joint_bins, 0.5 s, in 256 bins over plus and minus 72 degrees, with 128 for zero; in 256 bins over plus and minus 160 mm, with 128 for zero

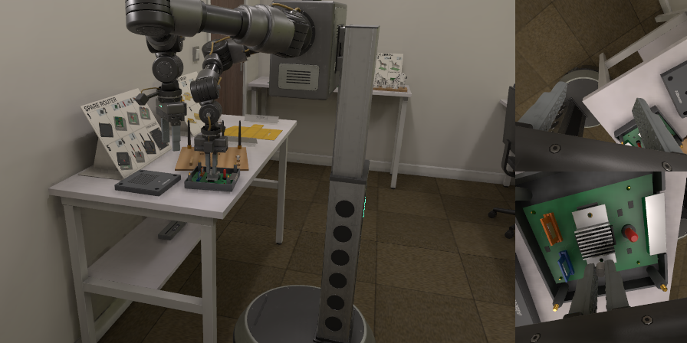R joints 75 -13 -115 88 -69 -14 -87, 362 62 60, 0 -1 -100, -99 -15 0, 10. L joints 108 56 -120 136 -72 -4 31, 370 349 238, 1 0 -100, 70 -71 0, 80. Torso joints 855. Base. Camera -197 1456 596, 25 -91 -34, -96 -28 2

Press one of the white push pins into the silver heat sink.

125 128 126 125 131 127 124 1 128 128 128 128 128 128 128 185 128 128 128 128
